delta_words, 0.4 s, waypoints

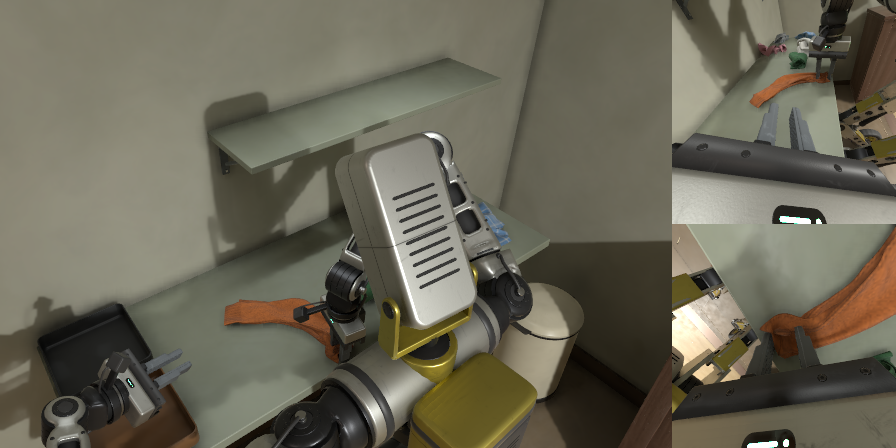R 8 901 763, -4 100 9, -45 -10 89, 30. L -277 776 625, 59 28 76, 65 40 -64, 17. Base. Camera 917, 0 60 80, 100 0 0

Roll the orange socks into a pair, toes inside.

R left 2 down 2 away 5 tipaway 0 close 10 L right 0 tipaway 0
